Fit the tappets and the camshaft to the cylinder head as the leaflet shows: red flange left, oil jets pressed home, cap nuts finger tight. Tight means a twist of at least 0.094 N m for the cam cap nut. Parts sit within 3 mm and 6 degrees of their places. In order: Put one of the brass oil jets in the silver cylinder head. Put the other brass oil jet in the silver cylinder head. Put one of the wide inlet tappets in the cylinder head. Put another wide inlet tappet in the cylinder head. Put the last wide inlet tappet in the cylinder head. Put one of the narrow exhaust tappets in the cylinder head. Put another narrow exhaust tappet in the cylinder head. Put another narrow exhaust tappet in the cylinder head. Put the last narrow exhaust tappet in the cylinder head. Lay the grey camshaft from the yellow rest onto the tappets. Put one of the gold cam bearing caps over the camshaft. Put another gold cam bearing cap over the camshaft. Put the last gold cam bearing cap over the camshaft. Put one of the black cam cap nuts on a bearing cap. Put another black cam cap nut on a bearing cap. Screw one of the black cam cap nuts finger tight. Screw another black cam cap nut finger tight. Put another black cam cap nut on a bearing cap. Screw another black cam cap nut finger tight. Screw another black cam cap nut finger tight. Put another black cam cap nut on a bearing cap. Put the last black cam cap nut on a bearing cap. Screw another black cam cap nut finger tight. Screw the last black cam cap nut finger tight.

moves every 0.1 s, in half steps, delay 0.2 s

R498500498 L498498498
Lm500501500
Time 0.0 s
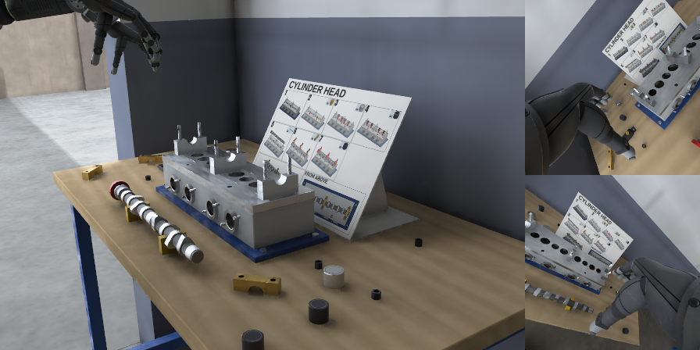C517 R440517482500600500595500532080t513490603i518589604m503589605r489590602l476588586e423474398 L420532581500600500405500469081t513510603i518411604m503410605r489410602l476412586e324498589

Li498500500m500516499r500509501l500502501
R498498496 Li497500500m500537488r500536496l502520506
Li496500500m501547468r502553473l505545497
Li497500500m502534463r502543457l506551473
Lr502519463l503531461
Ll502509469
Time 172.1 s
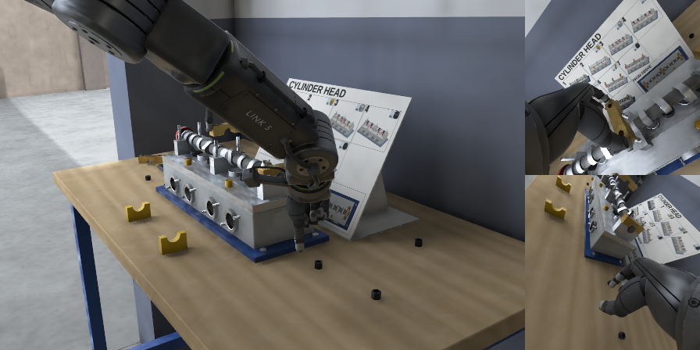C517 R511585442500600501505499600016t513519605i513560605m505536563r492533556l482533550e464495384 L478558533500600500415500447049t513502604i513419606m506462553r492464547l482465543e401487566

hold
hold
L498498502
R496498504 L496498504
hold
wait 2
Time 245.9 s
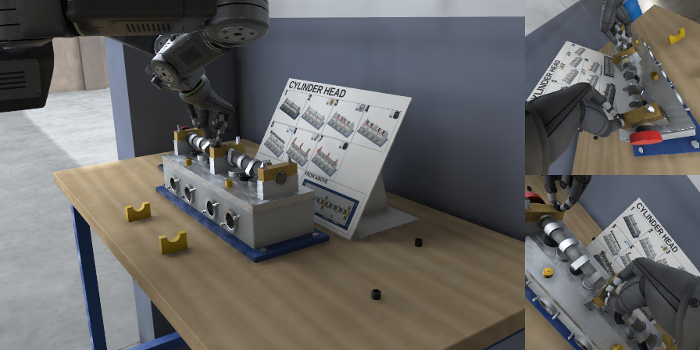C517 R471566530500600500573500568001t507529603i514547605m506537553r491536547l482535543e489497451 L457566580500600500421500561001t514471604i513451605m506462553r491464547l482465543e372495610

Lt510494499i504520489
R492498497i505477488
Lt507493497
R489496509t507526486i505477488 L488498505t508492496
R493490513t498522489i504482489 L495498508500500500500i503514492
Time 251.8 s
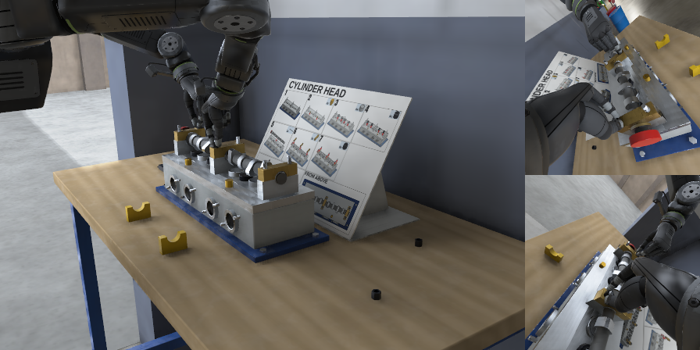C517 R471566529499600500452500588000t508531604i514549605m506537554r492533550l482533545e490493443 L457566579500600500429500571001t514472603i515455604m505462553r492465547l482465542e373497610

R502498500500532500500t511527487i505473486e498470504
R502498500500530498500e498482502
R502498500500522498500
Rt514527487r500501499l500501499
R502498500500504500500
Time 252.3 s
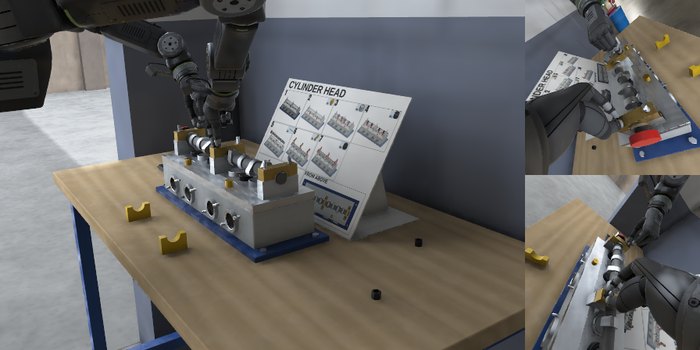C517 R471566529499600500474500597000t507531603i514549605m506538553r492534548l482534544e489487443 L456566579500600500429500571000t514471603i514455604m505462553r492464547l482465542e374496610

hold
Rt515527486r500501499l500501500
hold
R502498498500510498500t516528486e501510494 L504492502
R502500498500522498500e501520488 L502486500
R504498500500522498500 L502480498
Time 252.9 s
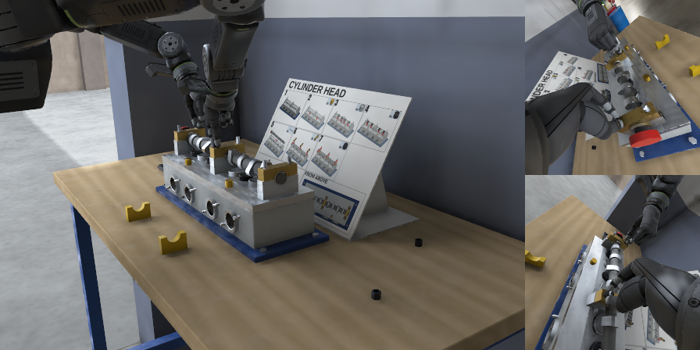C517 R471566529499600500477500597000t507531603i515549605m506538553r492536547l481535543e489486443 L456566579500600500429500571000t514471603i514455604m505462553r492464547l482465542e374496610

R508500497t496512493i505474486r500501500 L502480500t497483493i503519490
Rt493505498i505477487 L506480505t498495498i501508496
L506484505t501507502i499494501m500500501r500501501l500501501
Rt494506497 L506492501t503514503i499486502m500499503l501502502
L504496496t501513503i498485502m500501504r500500504l500501503
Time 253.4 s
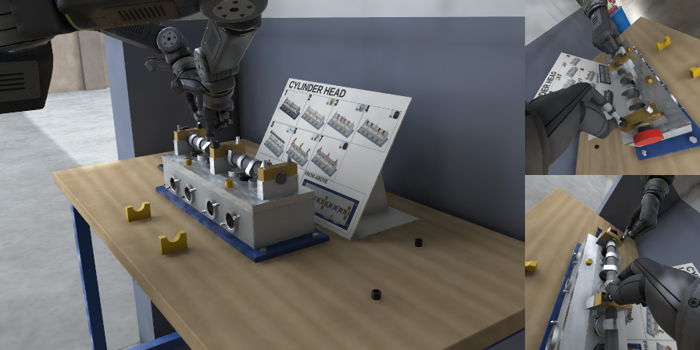C517 R470566531500600500488500599000t523549597i514543604m506538553r492536547l481535543e489489442 L457562580501600500429501571000t511466601i515458603m505462553r492464547l482465542e373495610

Lm500502506r500501503l500500504
Lm500501504r500501506l500501504
Lm500499503l500500503
Li500499500m500500502r500501504
Lm500500502r500500502l500500501
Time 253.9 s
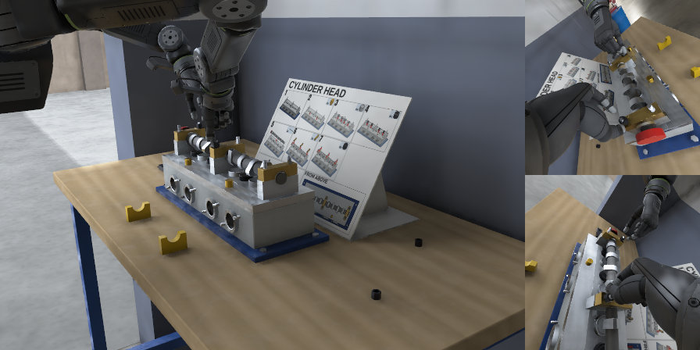C517 R470566531500600500488500599000t523550597i514543604m506538553r492536547l481535543e489489441 L457562580501600500429501571014t513479604i513442605m505463559r492466552l482467548e373495610

Ll501501502
Lm500500501
hold
L503498494m500500501
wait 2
L503506494
L503514494
L503520494
L501518494502494500500t500498500i500502500
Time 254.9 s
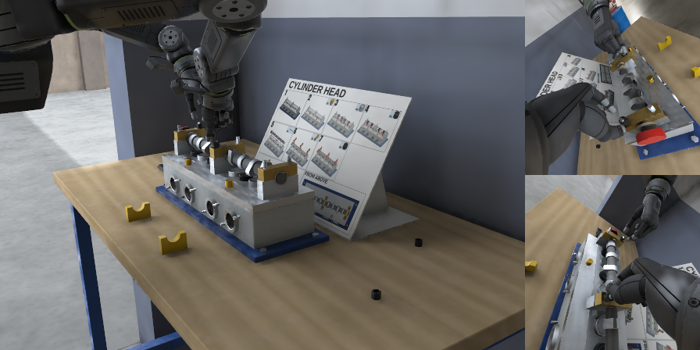C517 R470566531500600500488500599000t523550597i514543604m506538553r492536547l481535543e489489441 L457562580501600500429501571015t513480605i513441605m505463562r492466555l482467550e374495610

L501512494502468502500t500495499i500504499
L500506496502436502500t501486497i502512497m500500498r500500498l500500498e494454499
L498500496500420500500t500498500i500502500m500501500r499500500l500500499e492454499
L499496492500418498500t501491497i501508498m500500499r500500499l500500499e486490503
Re500504498 L501496490498436498500t502484494i502515495m500500497r500500498l500500498e479518506
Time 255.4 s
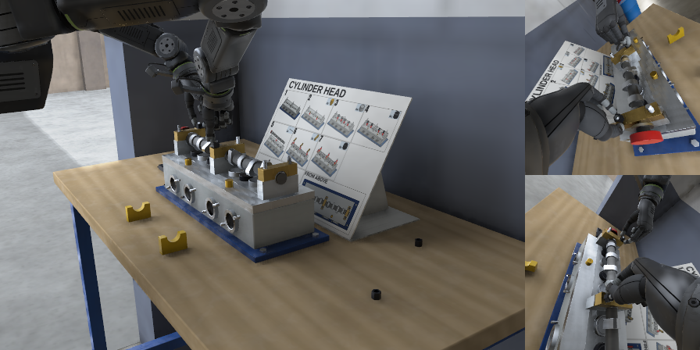C517 R470566531500600500488500599000t523550597i514543604m506538553r492536547l481535543e489489441 L457566580499600501417499556007t513474604i513447604m506463562r492466555l482467550e373493610

L503496494500456498500t503476490i504522490m500500497
L502496496500478498500m500500497r500500498
Lt503477490i504520491m500500497r500500498l501499498
Lt502485495i502512496r500500498
Lt502490497i501507498m500500497r500500498l501499498
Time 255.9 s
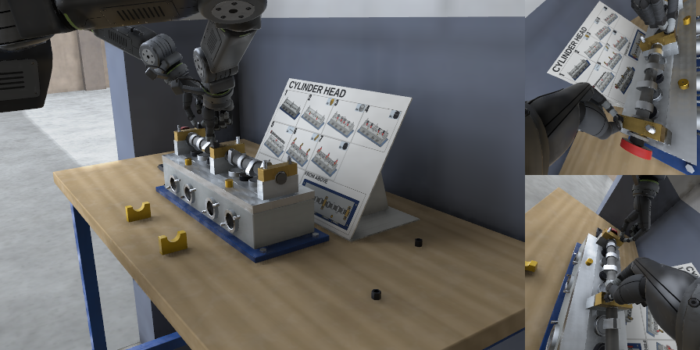C517 R470566531500600500488500599000t523550597i514544604m506538553r492536547l481535543e489490441 L457566580500600500401500515001t512471603i513451603m506463558r492466552l482467547e371493610

L502498496500508500500t503487496i502510497r500500498l500500498
L504498496500518500500t503484494i503513495m500500498r500500498
L505498494502524500500t503481492i503516493m500499498r500499498l500500498
L503498494502526500500t502478490i502518491l500499499
L503498494500528500500t502476489i502520490
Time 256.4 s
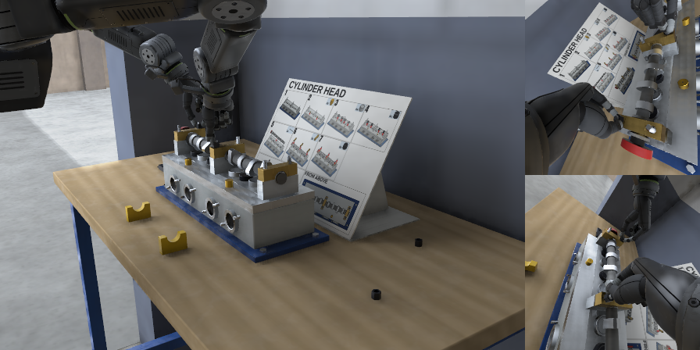C517 R470566531500600500488500599000t523550597i514543604m506538553r492536547l481535543e489490441 L457566580500600500402500519002t513471604i514451604m506463554r492466549l482466544e371493610

L503498492500528500500r499499499
L503498492500528500500i500521489l500499499
L503498492500528500500t501475488i503522489
L503498494500528500500r500499499
L503498492500528500500
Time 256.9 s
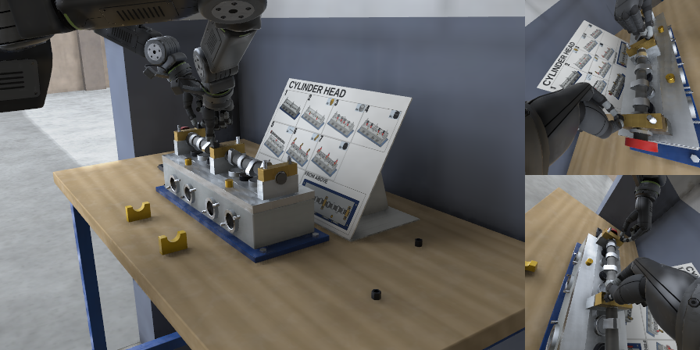C517 R470566531500600500488500599000t523550597i514544604m506538553r492536547l481535543e489490441 L457566580500600500408500539002t515471604i514451604m506462553r491465548l482465543e371492610

L503498492500528500500
L503498492500528500500
L503498492500520500500
hold
L503498492502504500500t496475488
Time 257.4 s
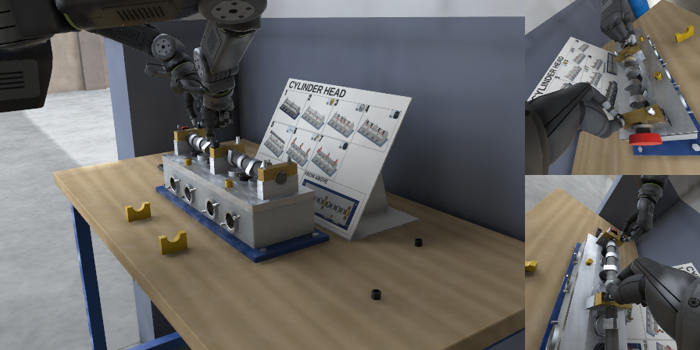C517 R470566531500600500488500599000t523550597i514543604m506538553r492536547l481535543e489490441 L457566580501600500419501558002t517471603i514451604m506462553r491464547l482465542e372496610

Le504496500
hold
hold
L503498492500512500500
L503498492500522500500
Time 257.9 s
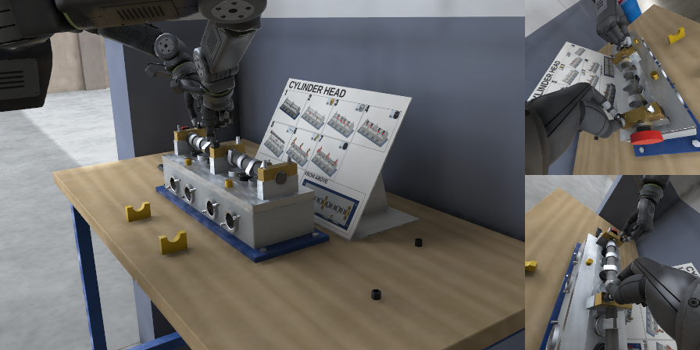C517 R470566531500600500488500599000t523550597i514543604m506538553r492536547l481535543e489490441 L457566580501600500421500562002t518471603i514451604m506462553r491464547l482465542e373496610

L503498492500520500500t494475488i504522488
hold
hold
hold
L501498492500512502500
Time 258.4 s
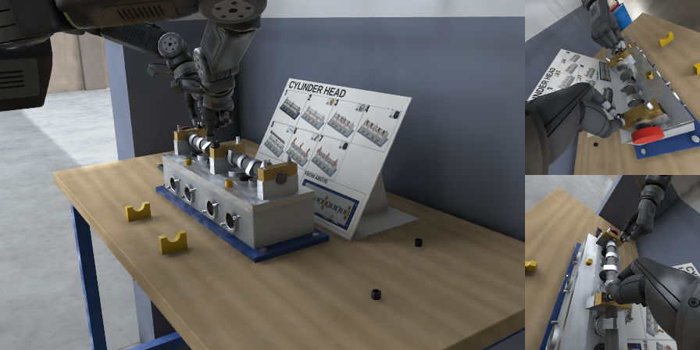C517 R470566531500600500488500599000t523550597i514543604m506538553r492536547l481535543e489490441 L457566580501600500428501569002t518471604i514451604m506462553r491464547l482465542e374498610

L501498492500522502500t492476488
L503498492500520502500
L501498490500512500500
Lt508486494i504521489
Lt508492497i503519490
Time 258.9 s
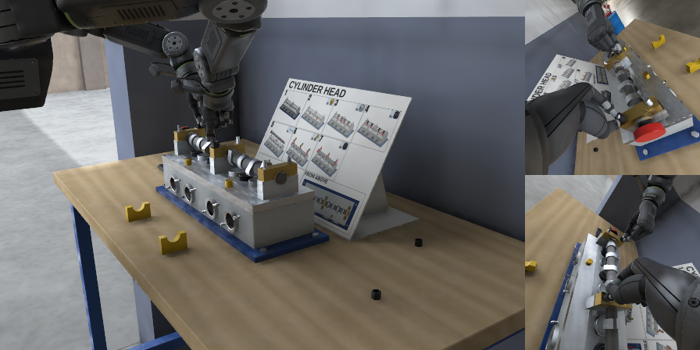C517 R470566531499600500488500599000t523550597i514543604m506538553r492536547l481535543e489489441 L458566580501600499434501576000t508460599i514454603m506462553r491464547l482465542e375499609

hold
Lt507491496i504520489
Li504521489
hold
Lt507490496
Lt508490495i505522488
Lt508489495
hold
Lt508489494i505522487
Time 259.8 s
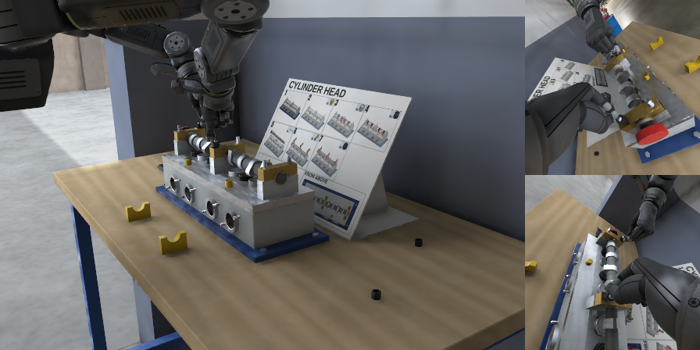C517 R470566531499600500488499599000t523550597i514544604m506538553r492536547l481535543e489489441 L458566580501600500436501577000t507454598i514456604m506462553r491464547l482465542e375499609

R507496491t494508494i505475484 L494496495t508486492i505525485
R503490492t495509494i506474483 L498490496502500502500t509485491i506526484
R503484494 L498484496
R501478494t494509494 L496480496i505524485
R503472492 L494472495i505521486
R501460490i505479486 L496460498500498502500t508486492i503514491e500480502
R504458482500502500500t494507495i503484490 L497456508500494502500t507489494i501506496m500501500r500500501l500501501
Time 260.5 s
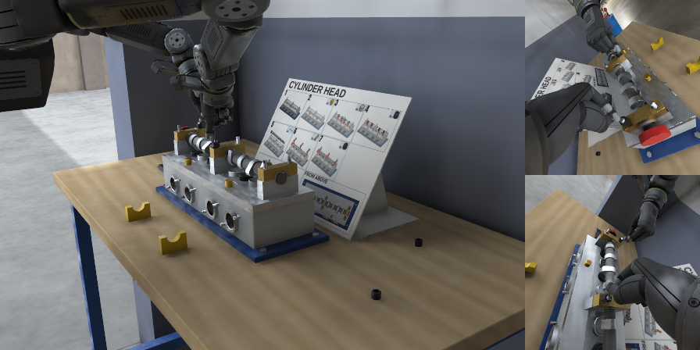C517 R470564531500600500488500599000t523550596i515539602m506538553r492536547l481535543e489488441 L459564579501600500436500577000t508453598i516466599m506461553r491464547l482465542e375498609

R510466459500506500500t493494503i501498499m499500503r500499503l500500501 L496466524500486500500t506503501i499494503m500502503r500502502l500501503
R516482429500510500500t490478507i498516504m500498505r500498507l500499503 L490484541500476500500t503521507i497477508m500502507r500501504l501502505
R525498402500514500500t491471508i497523505m500498507r500498505l501498504 L487500557500466500500t503528507i496471508m500501508r500501505l500501504
R530514386498516502500m500499506l501498505 L484512565500460500500
R537524381498516502500t492483504m500501504r500500502e459538376 L484520569500458500500l500500501e471498505
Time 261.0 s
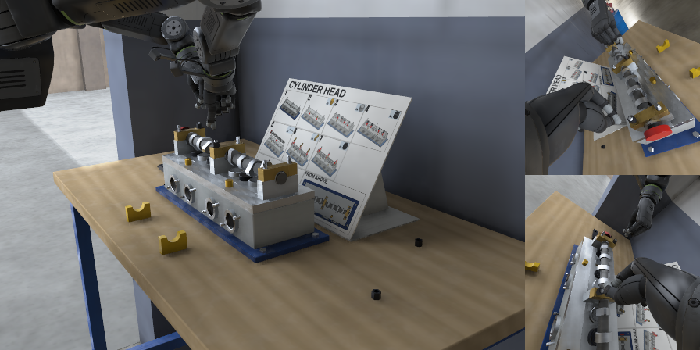C517 R472556524500600501491499600000t524546597i516538601m505537555r492535550l481535544e488484432 L458556583500600500430500572000t509455598i516467598m506463556r492465549l482466545e372495610

R541530381498516500500m500500502l500499502e450542383 L486526569500456500500t502507501i499494501r500500502l500500501
R543534383498518500500t498498500m500501501l500500501e442544388 L486530571502456500500l500500501
R544536385498518500500r500500502l500500501e437540398 L486532571502456500500r500500502l500500501
R546538388498518500500 L486534571502458500500l501500501
R550540388498518500500 L484536571500458500500
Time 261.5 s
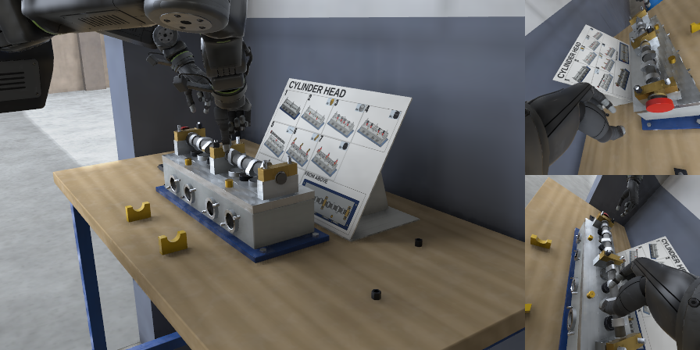C517 R481561498500600501504499600016t513519605i513559606m506536562r492534554l482533549e478492404 L455561599500600500411500545016t512480605i513441606m506463562r492466554l481467548e365494611

R554542390498518500500 L484538571500458500500r500501501
R560542395498518500500 L485538573502458498500l500500501
R563540397500518500500 L485538573502458498500
R567540400500518500500 L486538571502458500500l500501501
R571540404498518500500 L486538571500456500500
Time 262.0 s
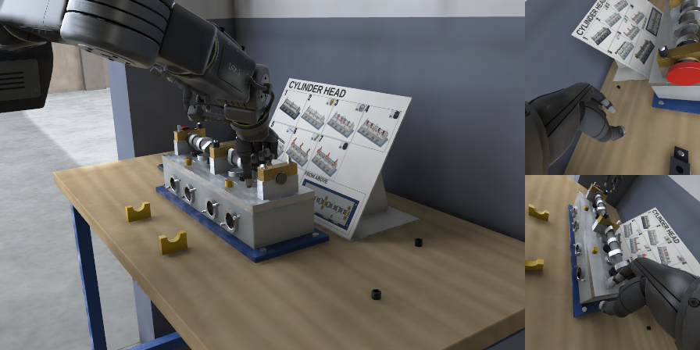C517 R493571473499600500519500598017t513519605i513560606m506537562r492534556l482533550e463499387 L452570616500600499401500513017t512481605i513440606m506463562r492466556l482467549e362496611

R576540408498518498500 L486538571502456500500
R580540413498518498500 L486538571502456500500
R588540419498516498500 L486540571502458500500
R595540426498516498500 L486540571502458498500
R600538437498516498500 L486540571502458498500
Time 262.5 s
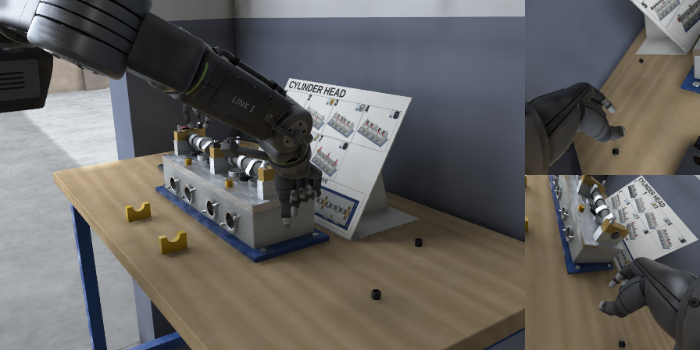C517 R510580451499600500532500595017t513519605i513560606m506537562r492534556l482533550e459500383 L449579632500600500402500478017t512481605i513440606m506463562r492467556l482467550e363499611

R607536449500516498500 L485540573502456500500
R602534463500514498500 L488538567500460500500
R584532479498512498500 L489538553500468500500
R559526493e534536547 L493530536502478500500
R528514500 L494516518
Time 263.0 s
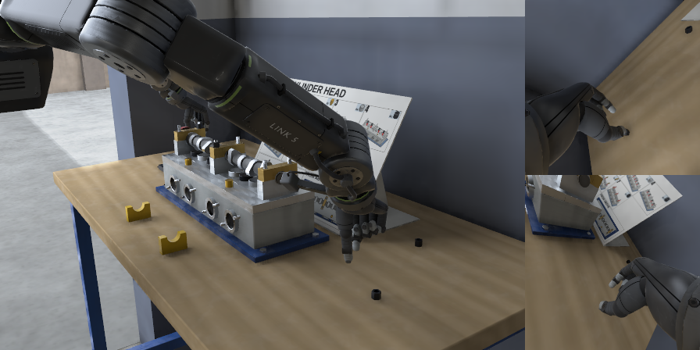C517 R533589437499600501544500590017t513519605i513560606m506537562r492534556l482533550e469503393 L446588649500600500415500448017t512481605i513440606m506463562r492467556l482467550e369504610

hold
L496500500
hold
hold
hold
